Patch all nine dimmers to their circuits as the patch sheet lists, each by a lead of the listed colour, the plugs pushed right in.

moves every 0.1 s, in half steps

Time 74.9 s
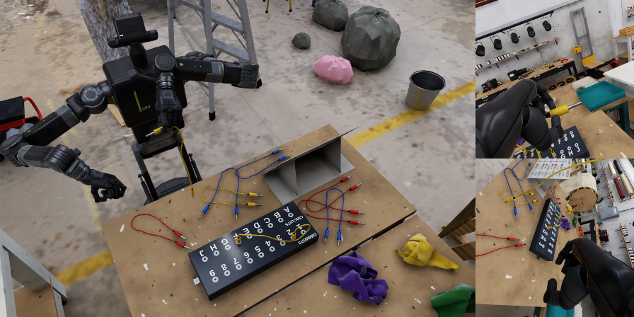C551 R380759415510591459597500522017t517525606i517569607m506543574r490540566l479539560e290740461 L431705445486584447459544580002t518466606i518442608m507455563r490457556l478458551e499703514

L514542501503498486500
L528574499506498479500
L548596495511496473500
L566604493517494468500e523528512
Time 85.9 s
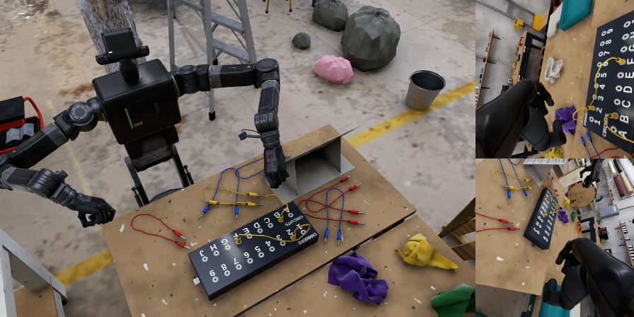C551 R376758392510591459597500523017t517525606i517569607m506543574r490540566l479539560e285741437 L528758434541591491520500598016t517475606i517431608m506456574r490460566l479461560e522720539

hold
L479518508501500508500
L454540519504498518500
L437558531505498526500
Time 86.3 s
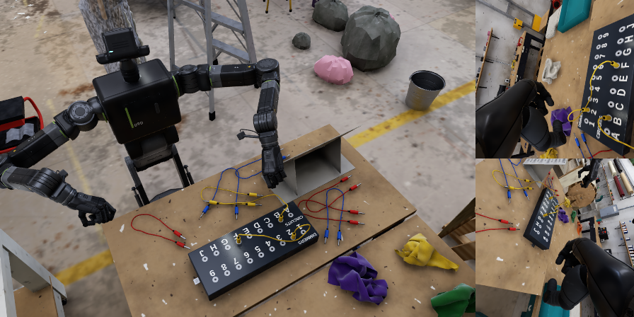C551 R376758392510591459597500523017t517525606i517569607m506543574r490540566l479539560e285741437 L524762435536593492520500598016t517475606i517431608m506456574r490460566l479461560e522721540

L429562536505498530500
L426566538505498532500
L423568536506498534500
L425568536505498532500
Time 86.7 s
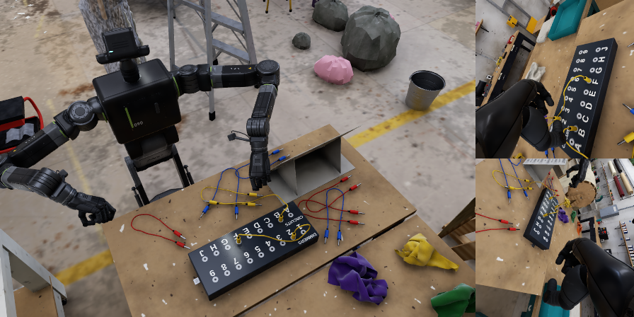C551 R376758392510591459597500523017t517525606i517569607m506543574r490540566l479539560e285741437 L508776442516599496518501598016t517475606i517431608m506456574r490460566l479461560e523726544

L425570536505498532500e500520516
L425568536505498532500
L425566536505498532500
L425568536505498532500
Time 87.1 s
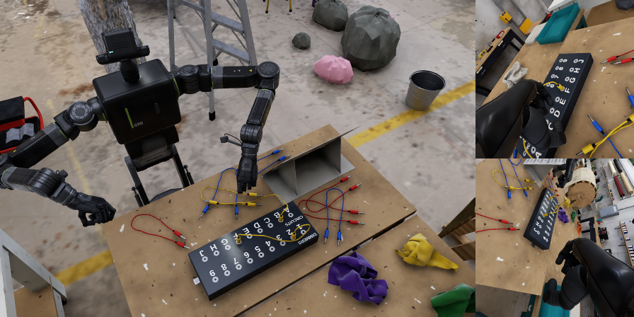C551 R376758392510591459597500523017t517525606i517569607m506543574r490540566l479539560e285741437 L492790450494600500516501599016t517475606i517431608m506456574r490460566l479461560e523731547

L425570534505498532500
L425570534506496534500
L427570536506496534500
L429574534505498532500
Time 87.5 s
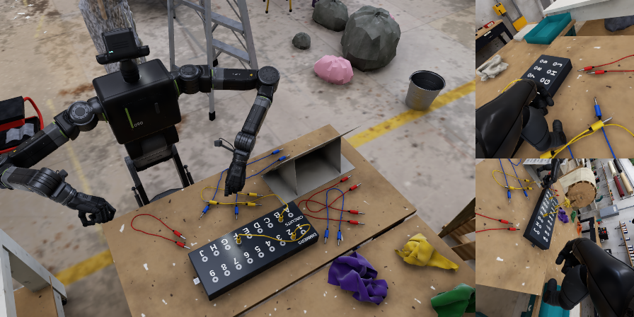C551 R376758392510591459597500523017t517525606i517569607m506543574r490540566l479539560e285741437 L476804456472596503514501599016t517475606i517431608m506456574r490460566l479461560e523738548

L435578531505498530500e497532492
L444586526505498530500
L458590521503498528500
L475596513502498518500
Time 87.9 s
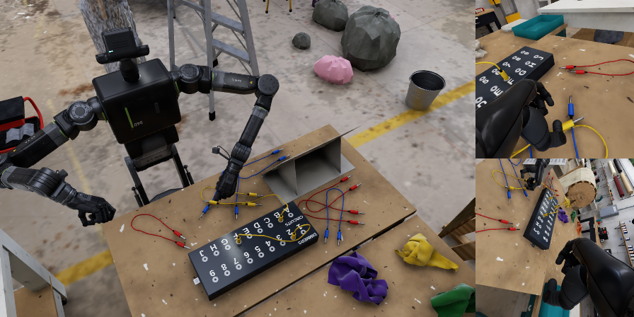C551 R376758392510591459597500523017t517525606i517569607m506543574r490540566l479539560e285740437 L464821462453588506513500599016t517475606i517431608m506456574r490460566l479461560e522746546

L491590507
L498558502
L500522502
hold
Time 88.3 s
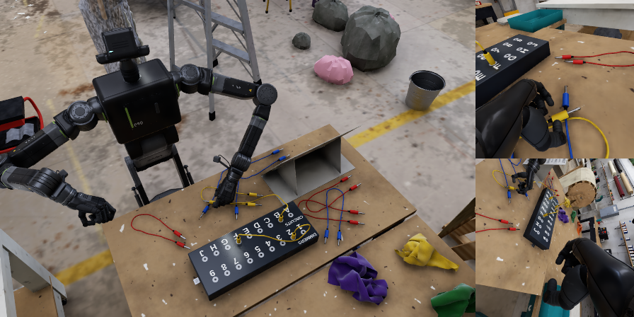C551 R376758392510591459597500523017t517525606i517569607m506543574r490540566l479539560e285741437 L462834462450586506512500599016t517475607i517431608m506456574r490460566l479461560e520753543

hold
hold
hold
L502498498
hold
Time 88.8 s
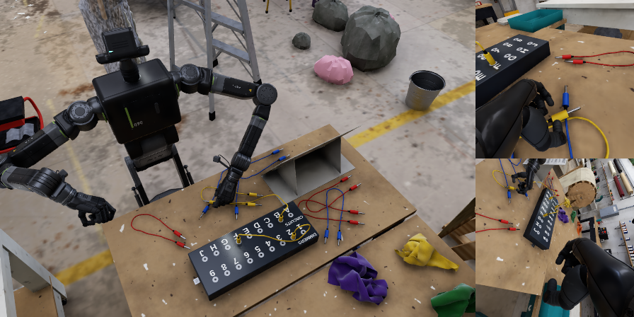C551 R376758392510591459597500523017t517525606i517569607m506543574r490540566l479539560e285740437 L462834462450587506512500599016t517475607i517431608m506456574r490460566l479461560e520753543

hold
L500498500
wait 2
L498518498500504500500
L496534496500508500500
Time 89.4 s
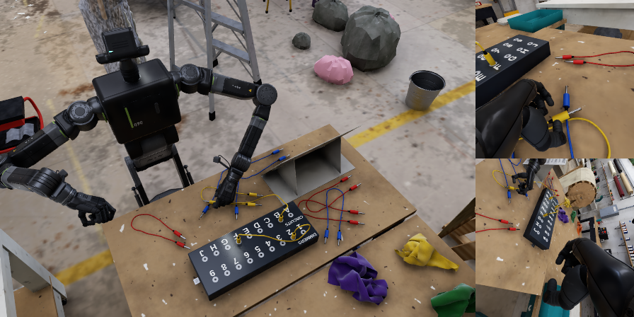C551 R376758392510591459597500523017t517525606i517569607m506543574r490540566l479539560e285740437 L462835462451587506513500599016t517475606i517431608m506456574r490460566l479461560e520754542

L496540498
L500532500500504500500
L502520502
hold
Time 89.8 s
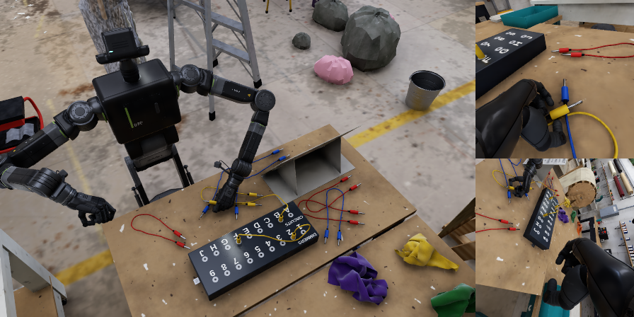C551 R376758392510591459597500523017t517525606i517569607m506543574r490540566l479539560e285741437 L462842461451587509517500599016t517475606i517431608m506456574r490460566l479461560e518759541

hold
hold
hold
hold
Lt500495500i500505500
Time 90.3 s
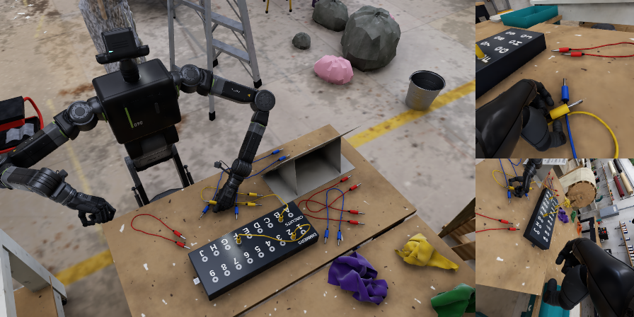C551 R376758392510591459597500523017t517525606i517569607m506543574r490540566l479539560e285740437 L462842461451587508517500599016t517475607i517431608m506456574r490460566l479461560e518759541

hold
Li501505500
Li501505500
Li501505500
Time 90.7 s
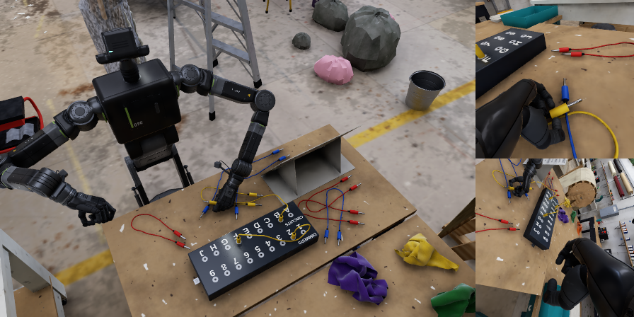C551 R376758392510591459597500523017t517525606i517569607m506543574r490540566l479539560e285740437 L462842461451587508517500599008t517470607i518437608m506457574r490460566l479461560e518759541

Lt500498500i500505500
Lt500497500i500505500
Lt500496500i500505500
Lt501497498i501504498
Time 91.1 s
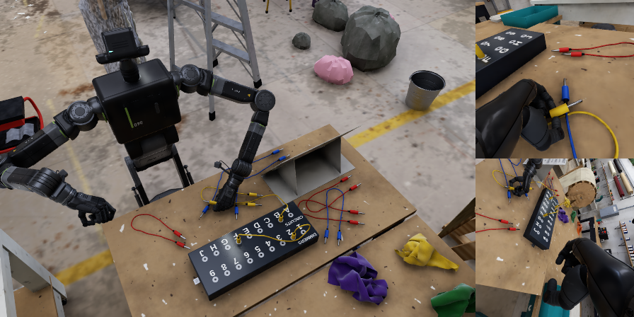C551 R376758392510591459597500523017t517525606i517569607m506543574r490540566l479539560e285740437 L462842461451587508517500599004t517469607i518441609m506457574r490460566l479461560e518759541

Lt502490495i502510494m500500497r500500498l500500498
Lt502484491i503515489r500500497
Lt502482491i504517489m500500497r500500497l501500497
Lm500500497r500500497
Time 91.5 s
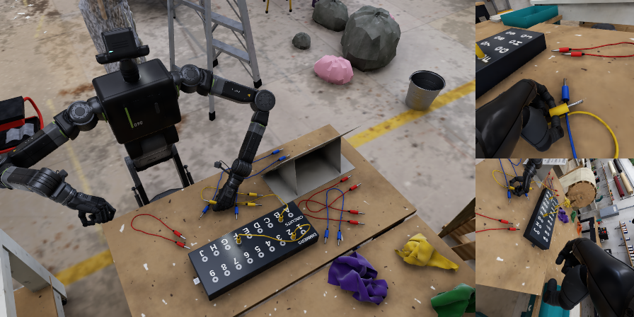C551 R376758392510591459597500523017t517525606i517569607m506543574r490540566l479539560e285740437 L462842461451587508517500599002t517466605i519443607m506457571r490460563l479461557e518759541

L498494500m500500497r500500497l501500498
L500470500498502496500m500500497r500500497l500500498e511466493
L500442500497506490500m500500497r500500497l500500498e517444492
L502412500496510478500e520428498
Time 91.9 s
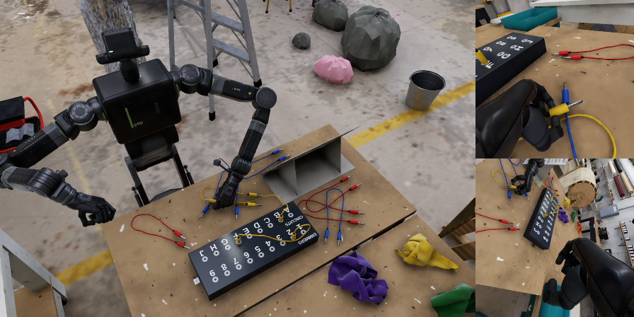C551 R376758392510591459597500523017t517525606i517569607m506543574r490540566l479539560e285741437 L462836461453588508518501598001t517466606i518442607m506456567r490460560l479461555e520754540

L500398498495514470500i504517490m500500497r500499497l500499498
L509392487492516465500
L517394474490518465500
L530406457488520465500m500499498r499499499l500499498
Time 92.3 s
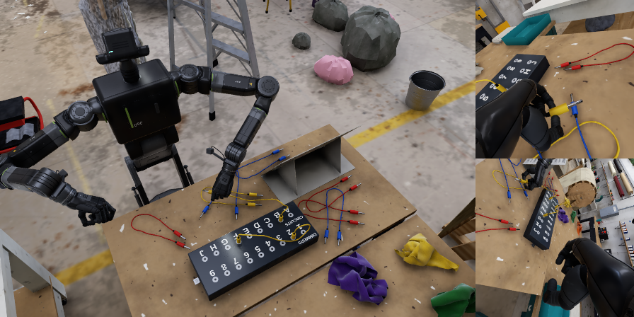C551 R376758392510591459597500523017t517525606i517569607m506543574r490540566l479539560e285741437 L465816459475597507529500596001t517466606i518442608m506456565r490459557l479460553e522742540

L540420441488520465500
L547434429488518465500e497460456
L552442424486518465500r500498499e495460454
L556450420484518465500
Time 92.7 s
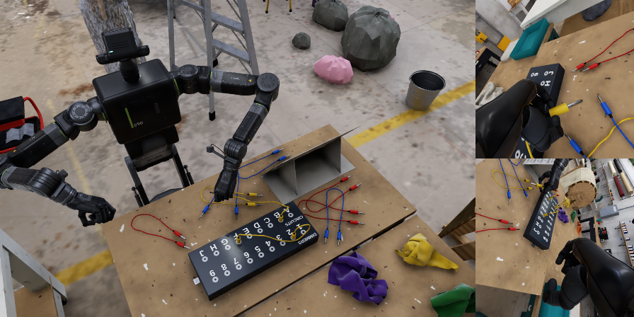C551 R376758392510591459597500523017t517525606i517569607m506543574r490540566l479539560e285741437 L475802445500600500541500591002t517466606i518442608m506455563r490458556l478459551e522733533

L558458419482518466500
L560464417482518468500
L561470415481518468500
L561478413479518468500e485490453
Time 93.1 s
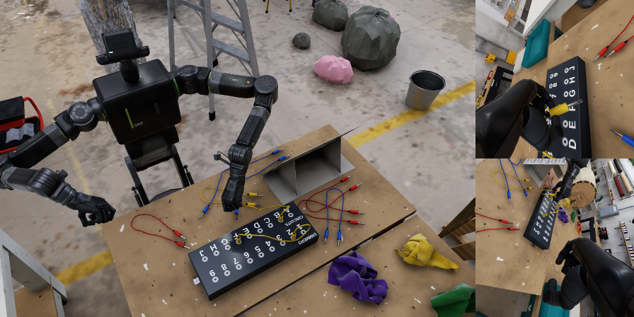C551 R376758392510591459597500523017t517525606i517569607m506543574r490540566l479539560e285741437 L488795427522597487552500585002t517466606i518442608m506455563r490457556l478459551e520730524

L561482413477518468500
L563490415477518470500
L563500415477518470500
L563508415475516470500
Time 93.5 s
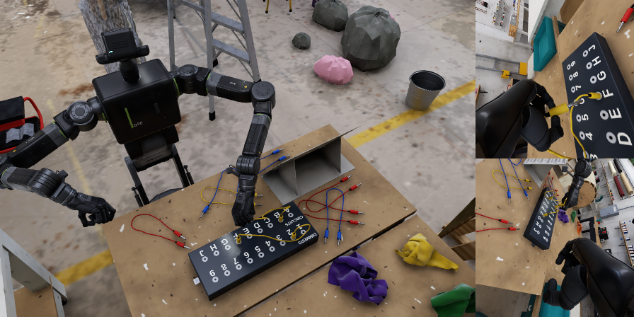C551 R376759392510591459597500523017t517525606i517569607m506543574r490540566l479539560e285741437 L501793408539587469563500578002t517466606i518442608m506455563r490457556l478459551e516731514

L561516415473518471500e477530454
L555540428473518473500e475542456
L546562441475516474500
L530576463482510484500
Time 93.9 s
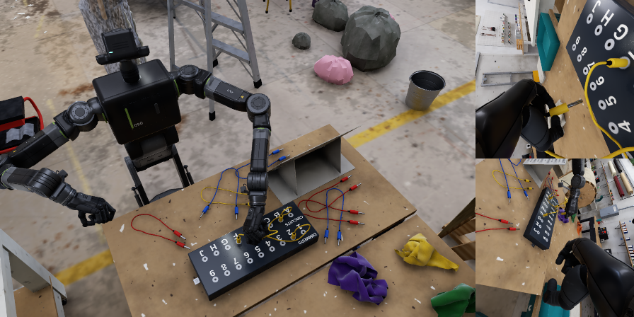C551 R376758392510591459597500523017t517525606i517569607m506543574r490540566l479539560e285741437 L512799392549572450572500570002t517466606i518442608m506455563r490457556l478459551e511739505

L518578482
L508552497
hold
hold
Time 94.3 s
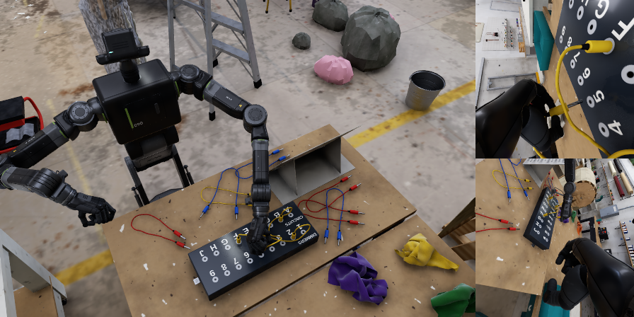C551 R376758392510591459597500523017t517525606i517569607m506543574r490540566l479539560e285741437 L515810389550568447573500569002t517466606i518442608m506455563r490457556l478459551e508748503

hold
hold
hold
L502504502493500495500
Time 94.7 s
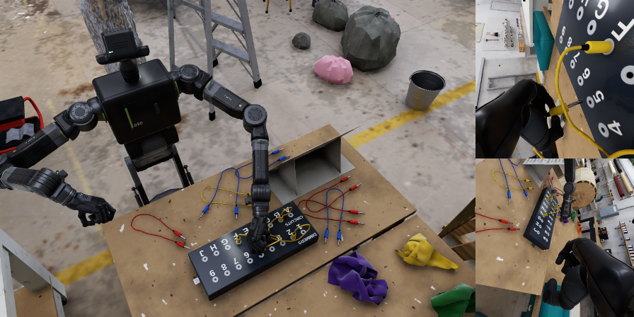C551 R376758392510591459597500523017t517525606i517569607m506543574r490540566l479539560e285741437 L515810389550568446573500569002t517466606i518442608m506455563r490457556l478459551e508748503

L502508500485500490500
L500510500480500486500e500536516
L500510502481500488500e495564527
L504512504487500491500e492558521
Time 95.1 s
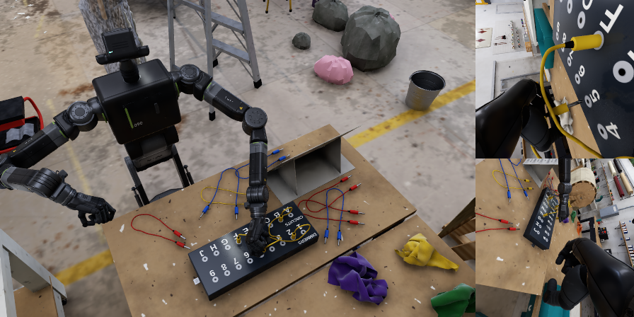C551 R376758392510591459597500523017t517525606i517569607m506543574r490540566l479539560e285741437 L515812388556557439573502569002t517466606i518442608m506455563r490457556l478459551e508755506

L504510504e493528509
L500510502e496510498
L500508502
L500508504
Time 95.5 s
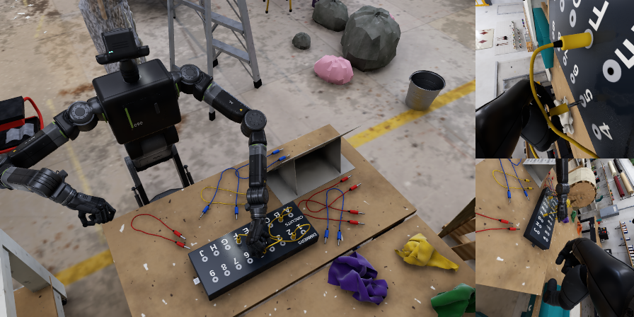C551 R376759392510591459597500523017t517525606i517569607m506543574r490540566l479539560e285741437 L515814388556555438573502568002t517466606i518442608m506455563r490457556l478459551e507759507

L499506506
L495504509
L493502511
L495500509
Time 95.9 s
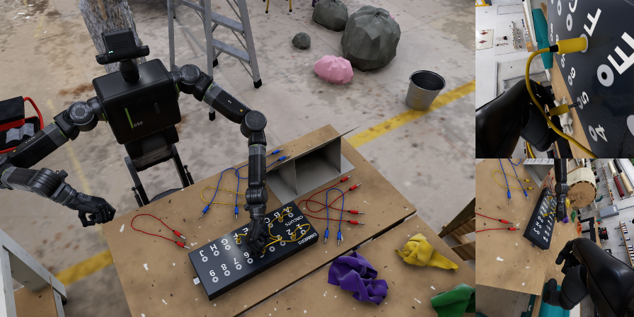C551 R376758392510591459597500523017t517525606i517569607m506543574r490540566l479539560e285741437 L515815390556555438573502568002t517466606i518442608m506455563r490457556l478459551e507761508

hold
L498498504
hold
hold
hold
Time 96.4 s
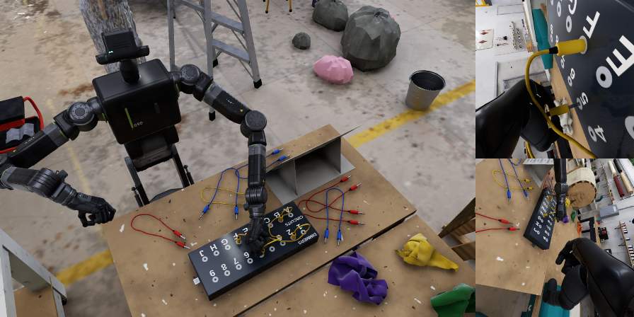C551 R376758392510591459597500523017t517525606i517569607m506543574r490540566l479539560e285741437 L514816390556555438573502568002t517466606i518442608m506455563r490457556l478459551e507762509

L495506509507500505500
L490514515515500510500
L489522513517500512500
L501528510515498510500e496448464
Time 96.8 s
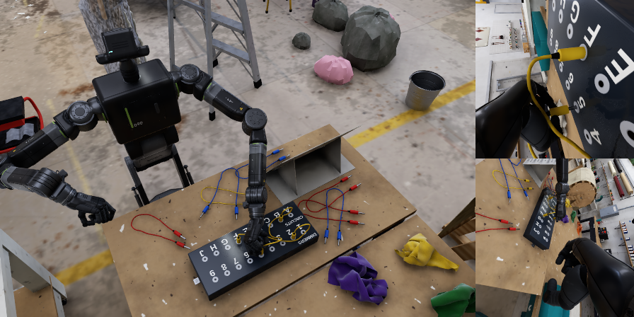C551 R376758392510591459597500523017t517525606i517569607m506543574r490540566l479539560e285741437 L513818391553562442573501568002t516466606i518442608m506455563r490457556l478459551e508755506

L505528506513498509500e489482475
L503532506511500507500e487518493
L499540508
L499542510
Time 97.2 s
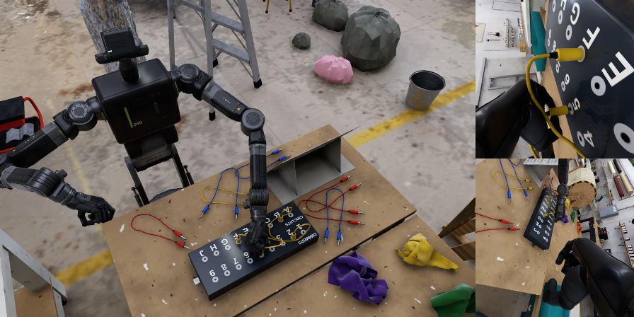C551 R376758392510591459597500523017t517525606i517569607m506543574r490540566l479539560e285741437 L513821391550567446573501569002t516466605i518442608m506455563r490457556l478459551e506755503

hold
hold
hold
L500512504
L500504502t503492498i502508495m500500504r500501502l500501501
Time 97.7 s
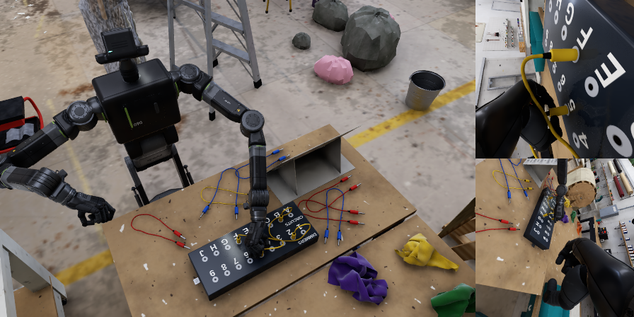C551 R376758392510591459597500523017t517525606i517569607m506543574r490540566l479539560e285741437 L513822391550568446573501569002t516466605i518442608m506455562r490457556l478459551e506756503

L500500500t502503500i500495499m500502508r500502506l501502505
L500494500t501507500i499489500m500502509r500502509l501502508
L493484507t501509500i498489500m500500507r500501508
L485474514t500508501m500499507r500501506
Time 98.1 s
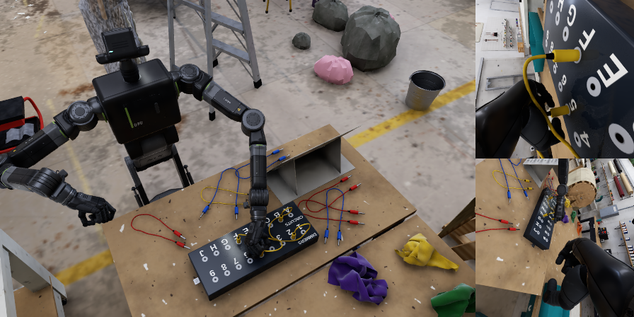C551 R376758392510591459597500523017t517525606i517569607m506543574r490540566l479539560e285741437 L513821392550568447573500569012t517473606i517433608m506458570r490460564l479461558e506753503

L482466518t500503501i499498500m500498508r500500504l500500502
L482456522502500500500m500499504l500500501
L481430528502500502500t500499500i500501500m500499500r499500500
L479404532507500507500m500500498r500500499
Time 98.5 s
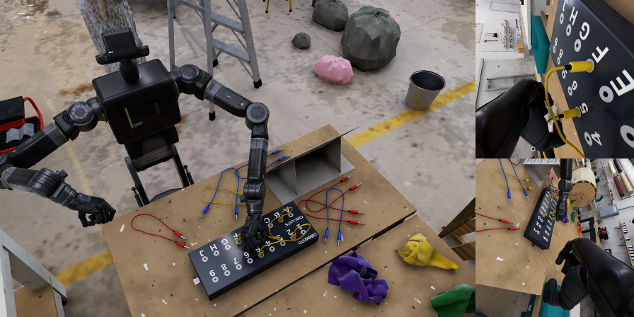C551 R376758392510591459597500523017t517525606i517569607m506543574r490540566l479539560e285740437 L509812395550569447573500568017t517476607i517431608m506456576r490460567l479461560e511749508

L482396538513500513500
L490402543518500518500
L506420558524500522500
L519436568529500525500
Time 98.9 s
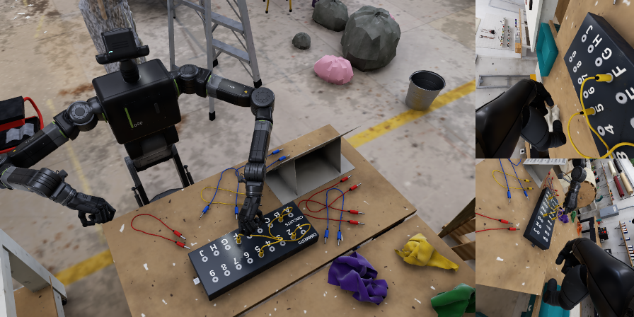C551 R376758392510591459597500523017t517525606i517569607m506543574r490540566l479539560e285740437 L507794405542579456573500569016t517475607i517431608m506456575r490460567l479461560e517736516

L527452569529502527500
L524464560523502524500
L514480537514502515500
hold
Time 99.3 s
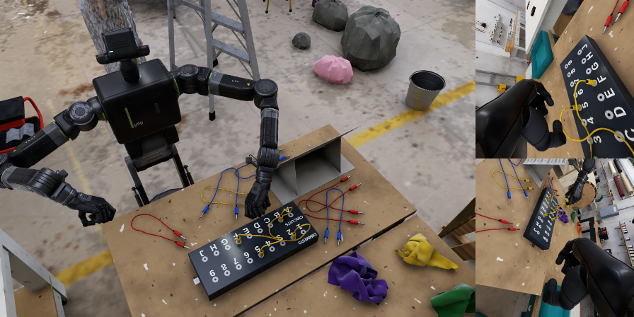C551 R376758392510591459597500523017t517525606i517569607m506543574r490540566l479539560e285741437 L511787416529590468573500568016t517475607i517431608m506456575r490460567l479461560e519733523

hold
L500500500
hold
B498500500
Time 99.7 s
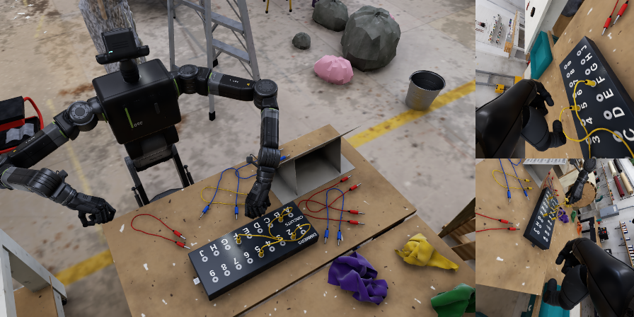C551 R376758392510591459597500523017t517525606i517569607m506543574r490540566l479539560e285741437 L511787416529591469573500568016t517475607i517431608m506456575r490460567l479461560e519733522

B488500500
B474500500
B463501501
B460501501
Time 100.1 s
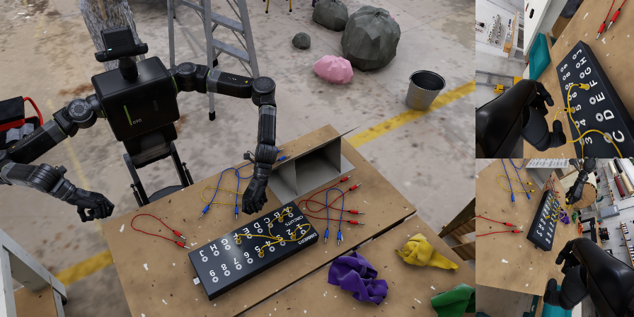C551 R372759399510591459597500523017t517525606i517569607m506543574r490540566l479539560e280740446 L507788424529591470573500568016t517475607i517431608m506456575r490460567l479461560e515733532

B468501501
B484500500
hold
hold
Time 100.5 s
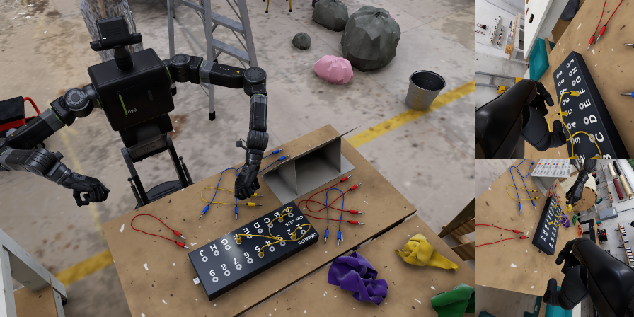C551 R367758410510590458597500523017t517525606i517569607m506543574r490540566l479539560e277741452 L502786434529590468573500568016t517475607i517431608m506456575r490460567l479461560e511734538

hold
hold
hold
hold
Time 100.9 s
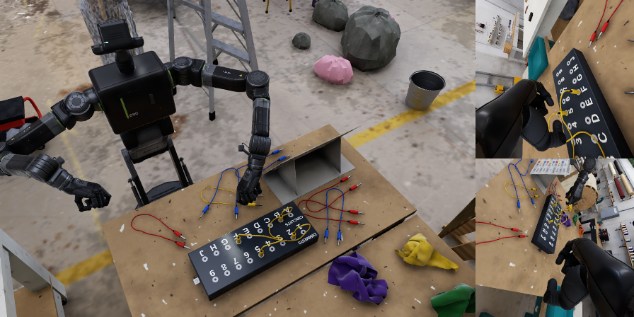C551 R368758407510591459597500523017t517525606i517569607m506543574r490540566l479539560e277740453 L503787432529591469573500568016t517475607i517431608m506456575r490460567l479461560e511733538

hold
hold
hold
hold
